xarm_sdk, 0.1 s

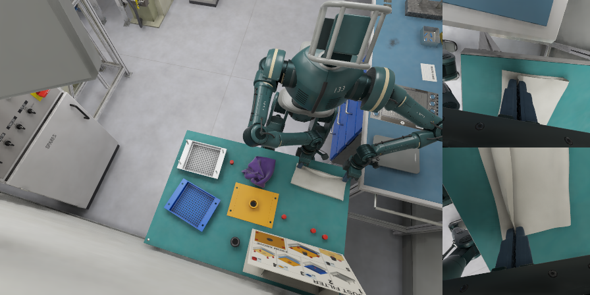R 308 34 24, 31 -2 -95, 95 -5 31, 2. L 322 261 25, 31 -2 -95, 95 -5 31, 2. Base. Camera 817 -179 1251, -37 -16 -91, -28 96 -5
right.set_servo_cartesian([308.1, 34.2, 23.8, 162.0, 0.1, 86.9])
right.set_gripper_position(17)
left.set_servo_cartesian([321.8, 260.9, 25.4, 162.1, -0.1, 86.7])
left.set_gripper_position(17)
base.move(0.0, 0.0, 0.0)

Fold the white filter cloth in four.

right.set_servo_cartesian([308.3, 34.1, 23.9, 162.0, 0.1, 86.8])
right.set_gripper_position(326)
left.set_servo_cartesian([322.8, 260.9, 25.4, 162.0, -0.1, 86.8])
left.set_gripper_position(326)
